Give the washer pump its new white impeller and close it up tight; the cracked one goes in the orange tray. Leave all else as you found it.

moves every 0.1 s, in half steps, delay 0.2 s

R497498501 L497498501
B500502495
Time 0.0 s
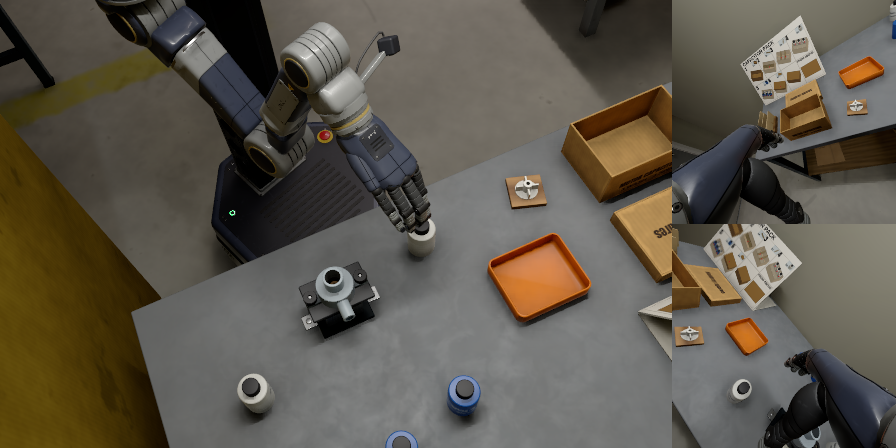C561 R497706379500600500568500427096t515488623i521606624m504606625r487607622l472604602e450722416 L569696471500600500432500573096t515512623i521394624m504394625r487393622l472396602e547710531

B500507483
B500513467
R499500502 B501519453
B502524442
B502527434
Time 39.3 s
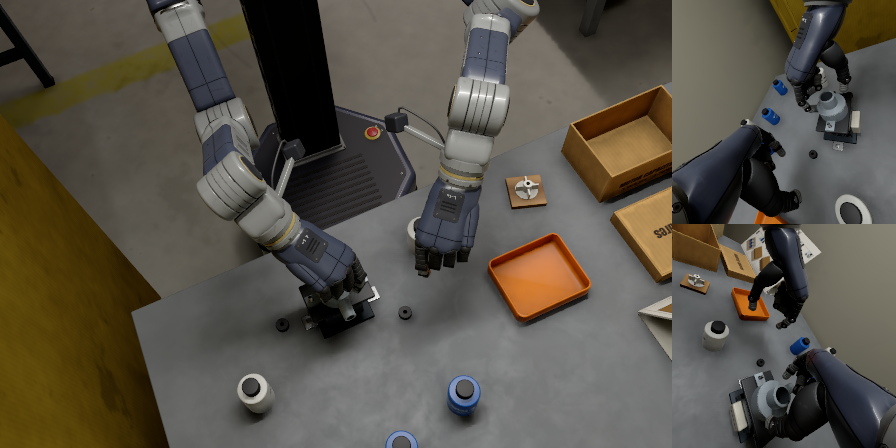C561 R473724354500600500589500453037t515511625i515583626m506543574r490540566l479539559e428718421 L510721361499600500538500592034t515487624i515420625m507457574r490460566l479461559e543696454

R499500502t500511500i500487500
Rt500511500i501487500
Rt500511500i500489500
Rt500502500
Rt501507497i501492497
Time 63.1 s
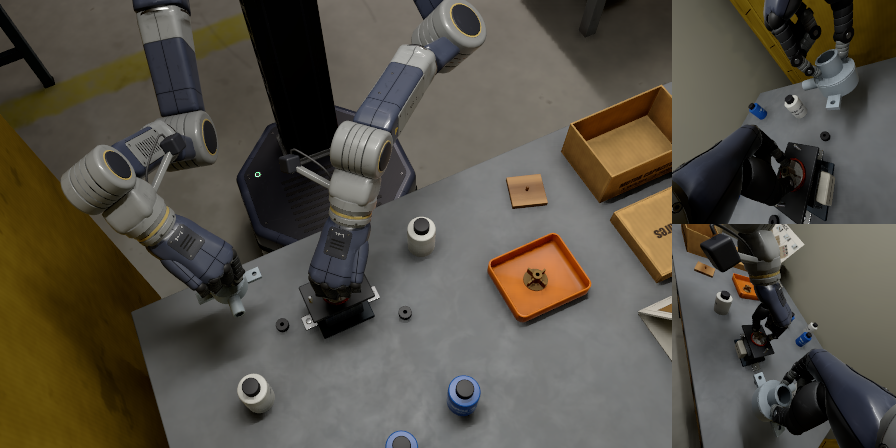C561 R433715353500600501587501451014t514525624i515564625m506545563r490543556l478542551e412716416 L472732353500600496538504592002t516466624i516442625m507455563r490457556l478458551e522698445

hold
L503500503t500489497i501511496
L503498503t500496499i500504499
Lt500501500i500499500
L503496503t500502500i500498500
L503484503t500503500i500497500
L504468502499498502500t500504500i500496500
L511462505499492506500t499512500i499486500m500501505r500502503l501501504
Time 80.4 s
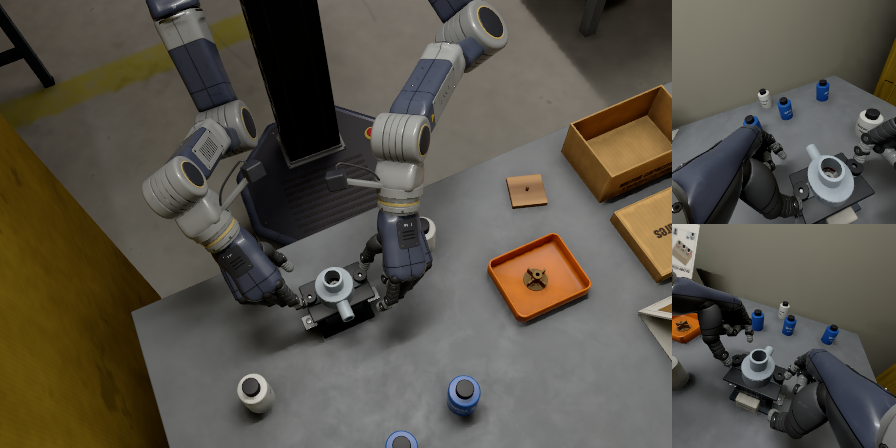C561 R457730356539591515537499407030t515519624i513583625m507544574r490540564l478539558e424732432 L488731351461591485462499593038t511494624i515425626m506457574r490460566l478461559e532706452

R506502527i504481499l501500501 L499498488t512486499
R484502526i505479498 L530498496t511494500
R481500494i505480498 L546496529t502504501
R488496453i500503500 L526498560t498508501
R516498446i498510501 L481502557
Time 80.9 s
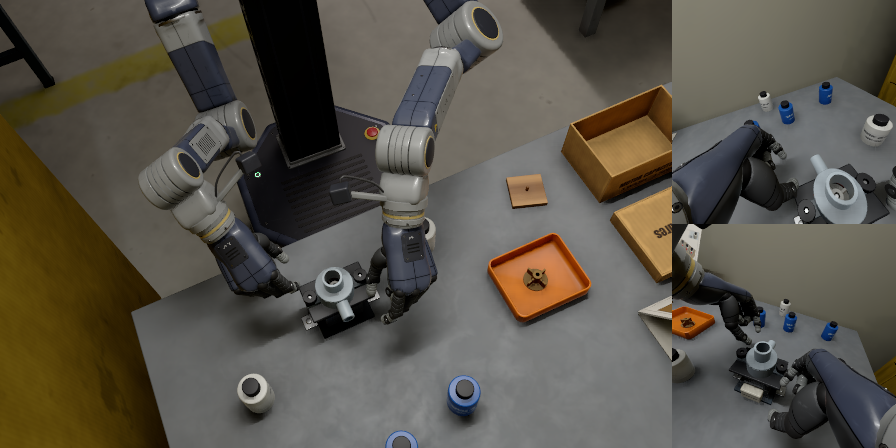C561 R454730359539591516538500407021t515519624i517566624m507544574r490540566l479539560e423734434 L490731347461591484462500593017t518472623i515424626m506457574r490460566l478461560e530705450

R541498462 L447502535t498505500
R541498501i499506501 L446500502
R527498532 L468498479
R505498528 L496496485e492482488
R490498513 L516498498t500498500
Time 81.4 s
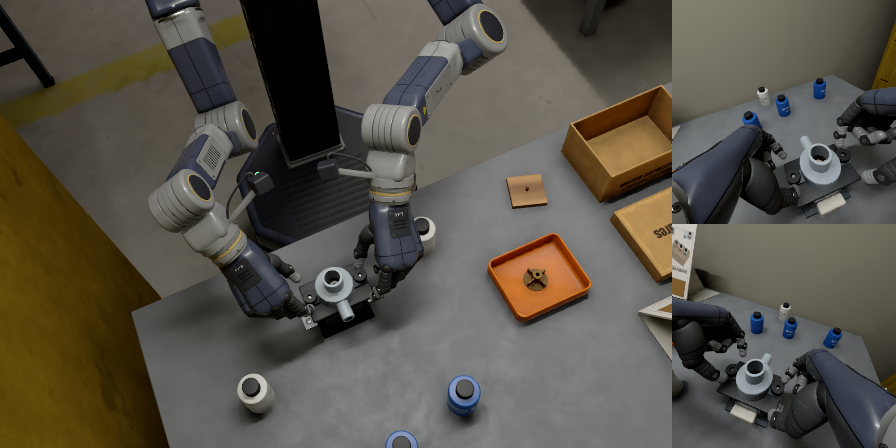C561 R461730352539591517539500408026t515519624i515575625m507544574r490540566l479539560e425729429 L484731355461591484462500592026t515482624i515424626m506457574r490460566l478461560e533710454

R483500508i500493499 L525498498t501496500
R481502513i500491499e500504504 L526496490t499494500
R486502522i500488499 L520496480t498491500
R496504529i501485499 L507496475t499486499
R514504528i503482499 L490498478t503483499
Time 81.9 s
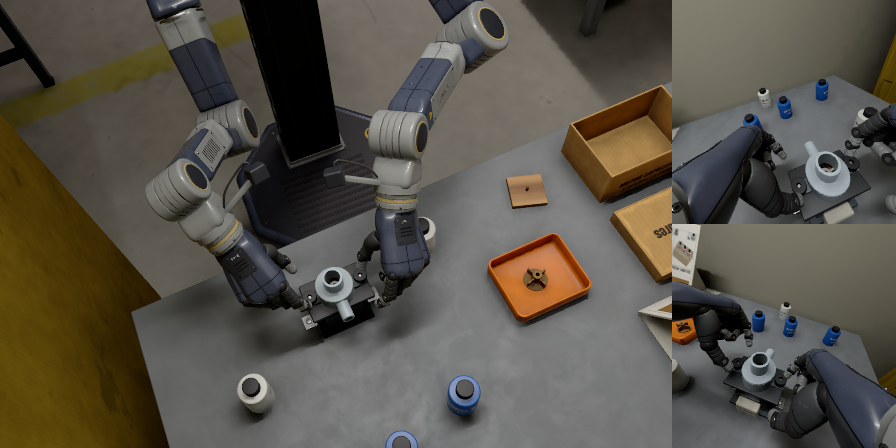C561 R458730355539591515538499407031t515519624i514585625m507544574r490540566l479539560e425731431 L487731352461591484462500593036t514492625i515424626m506457574r490460566l478461560e532708453

R524504524i504480499 L479498484t507484499
R505504528i504478498 L499498488t512488500
R481504529i505476498 L527498499t510497500
R479502497i505476497 L541496531t502505501
R486496454i500503501 L524498559t499508501
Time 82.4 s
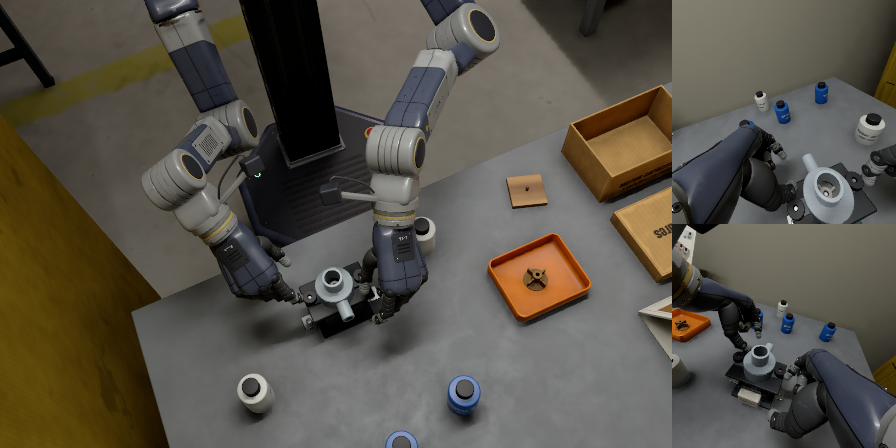C561 R456731359539591515537500407025t515519624i515573625m507544574r490540566l479539560e425734434 L487731346461591485462500593018t516474624i515424626m506457574r490460566l478461560e529705450

R515498443i498511502 L484502556
R540500459i498513502 L452500538t498504500e499512506
R541498496 L453500503e483492488
R529496528 L473500477
R507498523 L497498483
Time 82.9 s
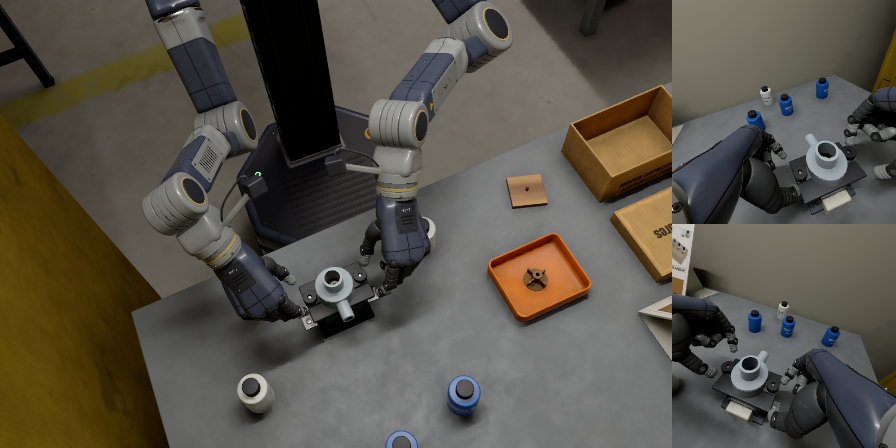C561 R459731350539591517539501408025t515519624i515573625m507544574r490540566l479539560e425728429 L486731357461591484462500592025t516481624i515424626m506457574r490460566l478461560e535711456

R490500507 L514496498
R481500507i500496500 L526498496
R481500513i500495500 L527498488t500495500
R486500522i500492500 L517498477t499492500
R494502528i501490499 L504498471t500488499
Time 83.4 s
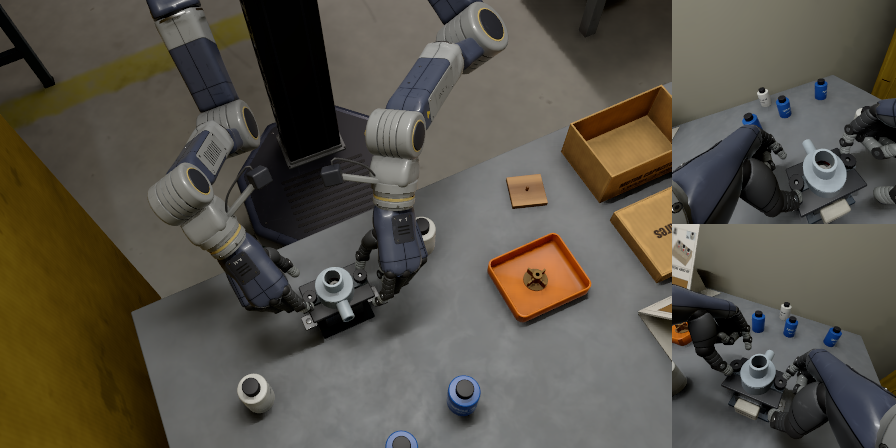C561 R459730354539591516538500408029t515519624i515581626m507544574r490540566l479539560e425730431 L487731353461591484462500593033t515489625i515424626m506457574r490460566l478461560e532708453

R510502526i502487499 L486498478t504487499
R520502524i503484499 L475498487t506489499
R503502528i504483499 L502496490t508495500
R481502529i504481499 L534496498t506501501
R477502496i505480498 L543494530t501505501
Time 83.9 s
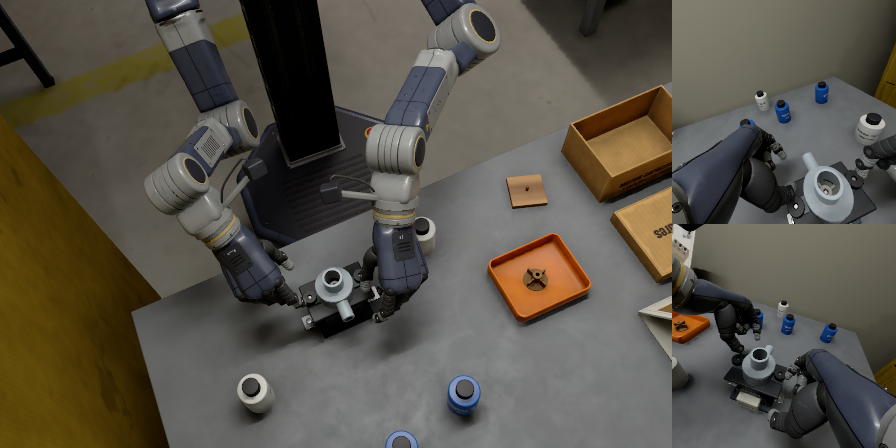C561 R457730357539591514536499407030t515519624i512584625m507544574r490540566l479539560e425733433 L485731347461591485463500593020t514475623i515424626m506457574r490460566l478461560e529705450

R484498453i500501500 L521496560t499506501e543528532
R516498444i499508501 L482502555t498505500e524524524
R544496461i498510501 L451504535t498503500
R543494497 L451502502
R526496529 L470500478
